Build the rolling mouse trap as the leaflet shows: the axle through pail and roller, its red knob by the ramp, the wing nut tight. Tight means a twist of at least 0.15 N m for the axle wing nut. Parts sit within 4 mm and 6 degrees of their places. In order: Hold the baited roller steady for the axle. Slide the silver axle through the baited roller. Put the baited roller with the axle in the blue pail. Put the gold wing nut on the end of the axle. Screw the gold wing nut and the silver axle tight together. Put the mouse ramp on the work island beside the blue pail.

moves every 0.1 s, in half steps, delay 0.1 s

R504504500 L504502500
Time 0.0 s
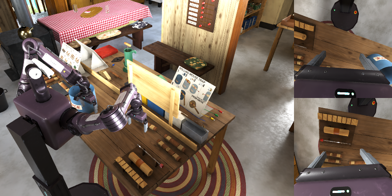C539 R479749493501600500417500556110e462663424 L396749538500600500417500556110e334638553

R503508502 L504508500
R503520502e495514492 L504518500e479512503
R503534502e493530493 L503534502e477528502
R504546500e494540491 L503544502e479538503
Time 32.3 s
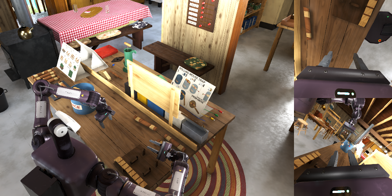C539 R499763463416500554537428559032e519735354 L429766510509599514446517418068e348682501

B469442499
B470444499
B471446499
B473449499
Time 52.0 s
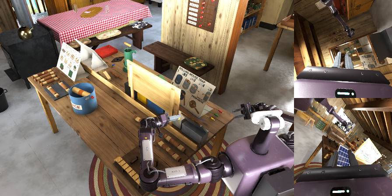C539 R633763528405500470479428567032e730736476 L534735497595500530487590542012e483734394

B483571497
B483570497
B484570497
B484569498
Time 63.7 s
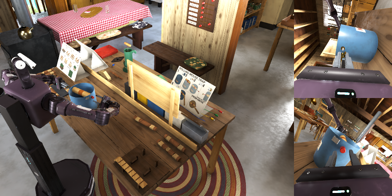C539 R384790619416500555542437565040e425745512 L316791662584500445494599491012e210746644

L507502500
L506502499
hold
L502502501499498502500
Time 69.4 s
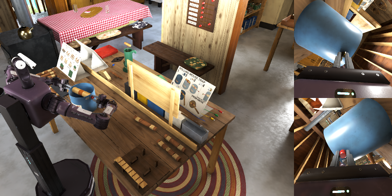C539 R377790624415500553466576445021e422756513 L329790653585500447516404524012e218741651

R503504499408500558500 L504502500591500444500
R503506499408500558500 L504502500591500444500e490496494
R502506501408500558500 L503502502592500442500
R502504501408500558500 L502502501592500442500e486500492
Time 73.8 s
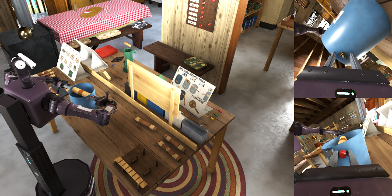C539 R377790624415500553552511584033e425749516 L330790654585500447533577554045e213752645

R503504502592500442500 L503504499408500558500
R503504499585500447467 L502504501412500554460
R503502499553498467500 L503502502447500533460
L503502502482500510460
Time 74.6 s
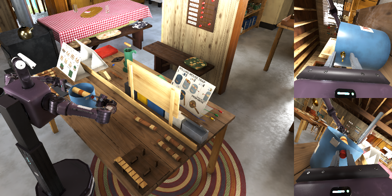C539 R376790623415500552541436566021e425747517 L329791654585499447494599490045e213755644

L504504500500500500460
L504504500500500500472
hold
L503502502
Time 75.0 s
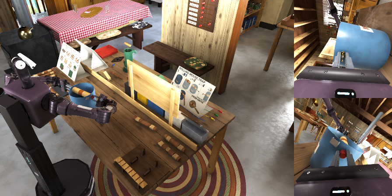C539 R377790623415500552541437566021e425747517 L329791654585499447494599490013e213755644

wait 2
R503504502459500524500 L503502502540500478500
R505504503420500549500 L503502502579500452500
R503504502409500556500 L502502501591500444500e490476501
R503504502408500558500 L502502501592500442500
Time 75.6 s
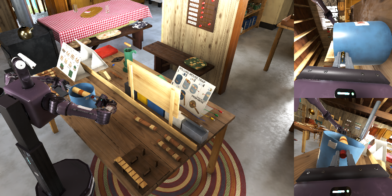C539 R377790624415499553551477583021e425749516 L330791654585500447517594528013e213753645

R502504501406500557500 L502502501592500442500
R502504501406500557500 L502502501592500442500
R503506499408500558500 L503502502592500442500
R503506499408500558500 L503502502592500442500
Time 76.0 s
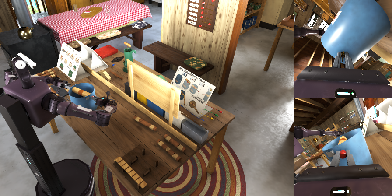C539 R377790624415499553540565565021e424752515 L330790654585500447551529581013e214751646

R503506499408500558500 L503502502592500442500e491482499
R503506499406500557500e499502494 L502502501592500442500
R503504499406498557500 L502502501591500441500
R503504499408500558500 L502502501591500441500
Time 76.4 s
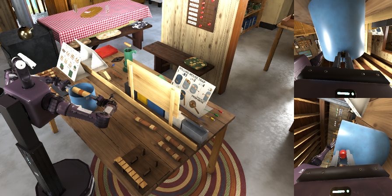C539 R377790624415500553501600502021e423754514 L330790653585500447546448572013e215748647

R504504500408500558500 L502502501592500442500
R504504500408500558500 L502502501592498442500
R504504500409500556500 L502502501591498441500e493480500
R504504500409500556500 L502502501591500444500
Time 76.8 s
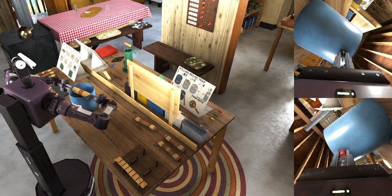C539 R377791624415500553462569439021e422757513 L329790653585500447510402516013e215746649

R504504500408500558500 L503502502592500442500
R504504500408500558500 L502504501592500442500
R504504500408500558500e497508498 L502502501592500442500
R504504500408500558500 L503502502591500444500
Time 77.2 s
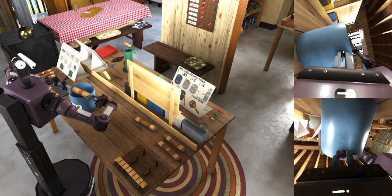C539 R377791624415500553447503415021e421760512 L329790653585500447473414456013e217743650

R503502502408500558500 L503502502591500444500
R502502501408500558500 L502502501592500442500
R502504501409500556500 L503502499592500442500
R502504501408500558500 L502502501592500442500
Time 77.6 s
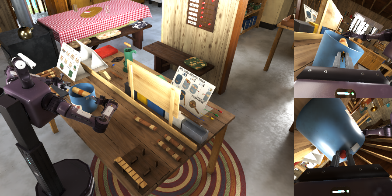C539 R377791624415501553467421448021e419763513 L330790653585500447447491416013e218741651

R503504502408500558500 L503502502592500442500e499486502
R503504502408500558500 L503504502592500442500
R503504502408500558500e489520498 L503504502590500443500
R504504500414500555514 L504502500585500447532
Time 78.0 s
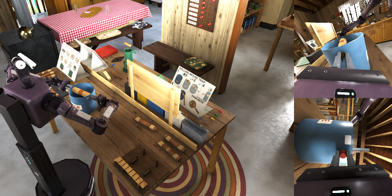C539 R377791624415500552503400506021e417768513 L330791653585500447458560432013e220739653

R504504500447500533512 L503502502553500467500
R504506500481500512500 L503502502519500488500
hold
hold
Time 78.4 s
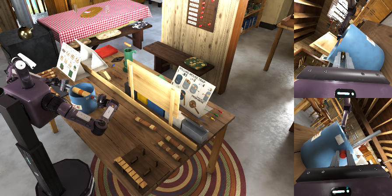C539 R377791624415500553524410538021e416770514 L330790654585500447473586457027e221738653

R503504502
R503502502508500495500 L503504499492500505500
R503502502539500475500 L503504499458500526500e488500493
R503504502573500454500 L503502499424500547500
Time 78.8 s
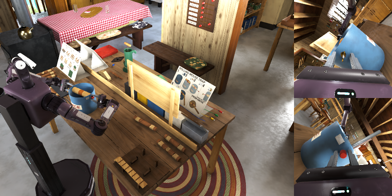C539 R377791624415500553520407532033e416769513 L330791653585500447469582451045e221738653

R503504502591500444500 L503502502411500556500
R504504500592500442500 L503504502409500559500
R504504500592500442500 L502504501408500558500
R503506502592500442500 L502502501408500558500
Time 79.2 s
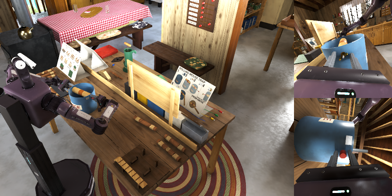C539 R377791624415501553473413458033e418764512 L330791653585500447447505415045e219741652

R503504502591500444500 L504502500408500558500
R503504502591498444500 L504502500408500558500
R504504500592500442500 L503504502408500558500
R504504500592500442500e509476496 L503502502408500558500
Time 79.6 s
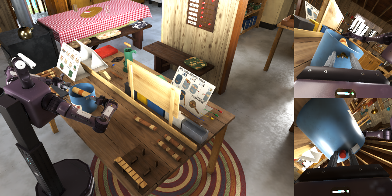C539 R377791624415500553450469419033e420761512 L330790653585500447459437434045e217744650

R503504502591500444500 L503502499409500559500
R505504503591500444500 L503502499409500559500e486502489
R503504502591500444500 L504504500408500558500
R503502502591500444500 L503504502409500556500
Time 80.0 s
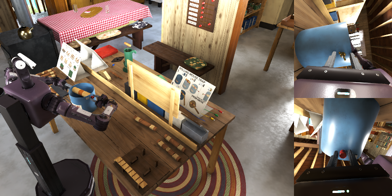C539 R377790624415500553457558431033e422757513 L330790653585500447503400505045e216746649

R503504502591500444500 L502504501408500558500
R504504500592502442500 L503502499408500558500
R504504500594502443500 L503502499408500558500
R503504499592500442500 L503502499408500558500e486496492
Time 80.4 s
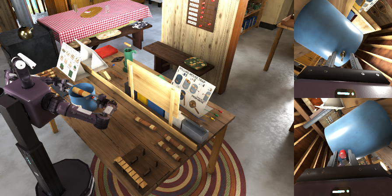C539 R377790624415500553489598482033e423754513 L330790653585500447537429560045e214748647

R503504502591500444500 L503504502409500559500
R503504502591500444500 L503502502408500558500
R503504502592500442500 L502504501408500558500
R503504502592500442500e506480509 L503504499408500558500
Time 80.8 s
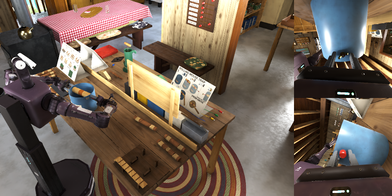C539 R377790624415500553531581549033e424752514 L330790653585500447553505585045e214750646

R504504500591500444500 L504502500408500558500
R504502500591500444500 L504502500409500556500
R503504499592500442500 L504504500408500558500
R502504501591498444500 L504504500408500558500
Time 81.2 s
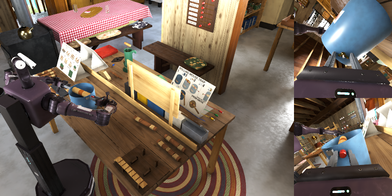C539 R377790624415500553553512584033e425749516 L330790653585500447534577554045e213752645

R503504502591498444500 L503504502408500558500
R503502502586500448467 L503502502415500553460
R504502500553500467500 L503502502447500533460
R503504499 L503502502482500510460
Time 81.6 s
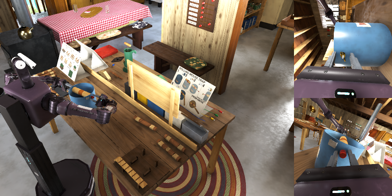C539 R377790624415500552541437567030e425747517 L330791653585500447494599491045e213755644

L503502502
R503504502500500500500 L504504500500500500500
L504504500500500500462
hold
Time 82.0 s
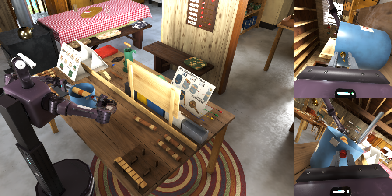C539 R377791624415500552540436566021e425747517 L330791653585500447494599490016e213755644

hold
hold
hold
L503502502538500477500
L503502502576500453500e488476500
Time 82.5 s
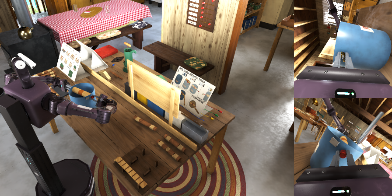C539 R377791624415500552540436566021e425747517 L330791653585500447502600502012e213755644

L503502502588500446500
L503502502588500446500
L503502502588500446500
L502502501588500446500
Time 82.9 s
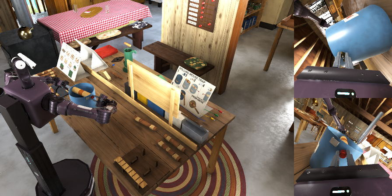C539 R377791624415500552541436566021e425747517 L330790653585500447535575556012e214752645

L502502501589500444500
L502502501589500444500
L502500501588500446500e491482499
L503500499589500444500
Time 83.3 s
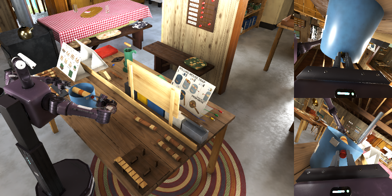C539 R377791624415500552541436566021e425747517 L330790653585501447553496585012e214750646

L503500499589500444500
L501500498586502445500
L503500499574502452500e494482501
L502500501562500461500
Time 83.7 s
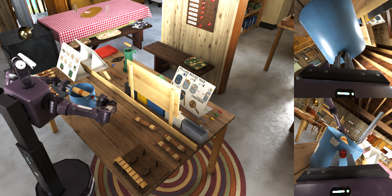C539 R377791624415500552540436566021e425747517 L330790653585501447540435564012e215747648

L502500501558500463500
L502500501557502465500
L502500501557502465500
L503502499553500464500
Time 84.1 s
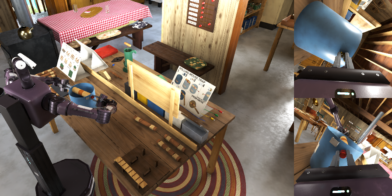C539 R377791624415500552540437566021e425747517 L330790653585501447519406529012e215746648

L503502499534500476500
hold
hold
L502502501518502490500
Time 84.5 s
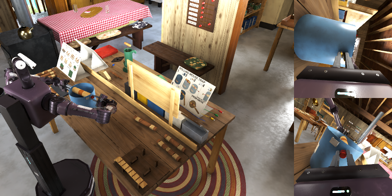C539 R377791624415500552540437566021e425747517 L330790653585500448506401511012e215746648

L502500501533502481500
L502500501537502478500
L502500501534502479500
L502500501523500486500
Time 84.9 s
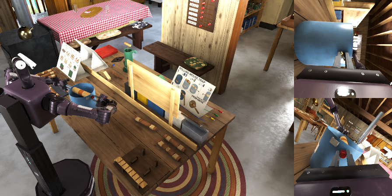C539 R377791624415500552540437566021e425747517 L330790653585500447493401488013e216745649

L502500501511500493500
hold
hold
L502500501519500488500
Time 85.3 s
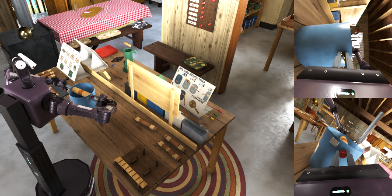C539 R377791624415500552540437566021e425747517 L330790653585500448491401485013e216745649

L502500501531502480500
L502500501538502477500
L502500501535500477500
L502500501524500484500
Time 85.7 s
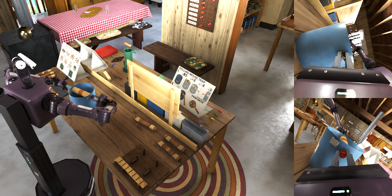C539 R377791624415500552540437566021e425747517 L330790653585500447478409465013e216745649

hold
hold
R502504501499500502514 L502500501507500497532
R502504501500500500512
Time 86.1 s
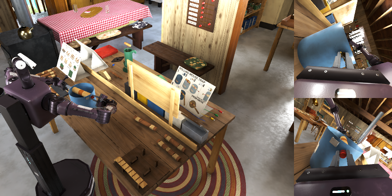C539 R377791624415500552541437566021e425747517 L330790653585500448477411462013e216744649

R502504501500500500500
hold
hold
hold
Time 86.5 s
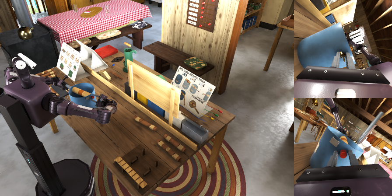C539 R376791624415500552541437566033e425747517 L329790653585500447475412460040e216744649

hold
hold
R508504498 L501504503
R528500485 L481500516
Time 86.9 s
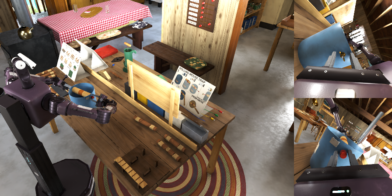C539 R377791623415500552541437566033e425747517 L329790653585500447475412459045e216744649

R551496471496500500500 L456494529
R562492465479502496500 L434476534
R563490463459502494531 L420458535
R559484466450504490500 L421440529
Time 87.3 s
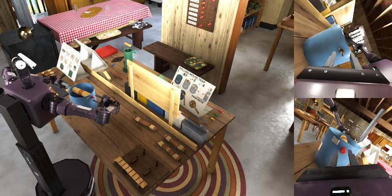C539 R387789617415508553540444572033e425740509 L318786659585500448475412459045e208740644

R558480468446508488500 L430428522
R557472469446512488500 L438420516498502499500
R556464471448514489500 L446414511
R555454473448516489500 L452412506
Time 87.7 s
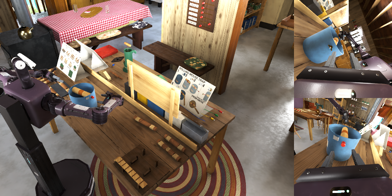C539 R400781609422538550544476587064e424733503 L300767664585500448475412460045e198734633

R552448473449516487500 L454414502
R541454479460514489500 L464430501
R529466487472512492500 L478448501
R518484494484506495500 L492472502
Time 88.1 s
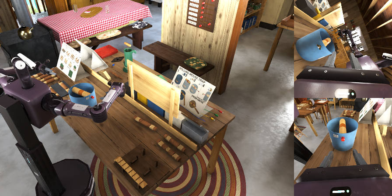C539 R408771604431557545553497585064e424728504 L292752664585500447475412460045e192731625

hold
hold
hold
hold
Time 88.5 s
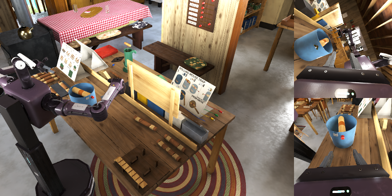C539 R409770603432560543554500584064e424728505 L291749664585500447475412460045e192731625

B497496498
B492488494
B487479490
L510498492502500501500 B482471486
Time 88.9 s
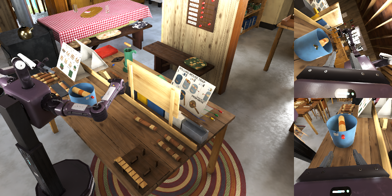C539 R410770599433560544555500584064e426728497 L293750662584499446474412461045e196731621

B477464483
B472457480
B469452478
B466449476
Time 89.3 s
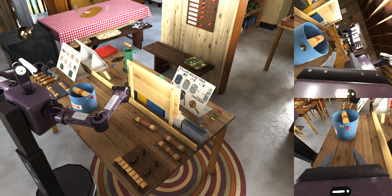C539 R424770569436560548560500580064e432728470 L311749639581500441472412462045e210731607

B464447474
B464445473
B465444474
B466445474
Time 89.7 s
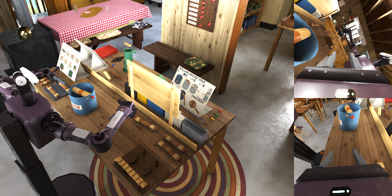C539 R437771537439559553566500575064e436728431 L330750614576500435470412464045e226731586

B466448475
B467452476
B470457478
B475463481
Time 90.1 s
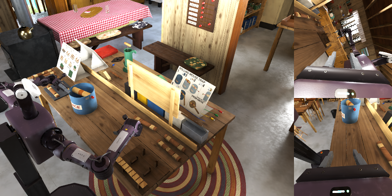C539 R446770501443560557571500570064e438728397 L345750587571500430467412466045e239731567

B480469485
B485476489
B490485493
B496494497
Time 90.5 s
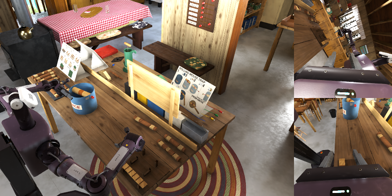C539 R451771480446559560574500567064e438728381 L354750570568500427465412468045e245731557

hold
hold
hold
hold
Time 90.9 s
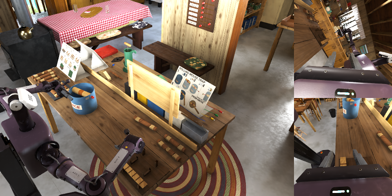C539 R450770481446560559574500567064e438728380 L353750571568500427465412468045e245731557

hold
hold
hold
hold
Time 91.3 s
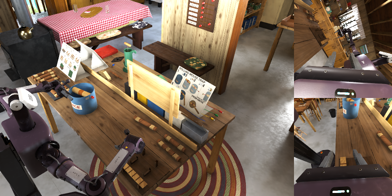C539 R451770480446560560574500567064e437728380 L353750570568500427465412468045e245731557

hold
R506528487494500494500
R511562474488500488500
R516588467481500481500
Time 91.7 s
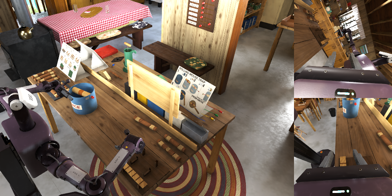C539 R452777478449564557574500567064e438728380 L353750570568500427465412468045e245731557

R518602464474500477500
R511606471471500475500
R503600483472500473500
R498578496479500480500
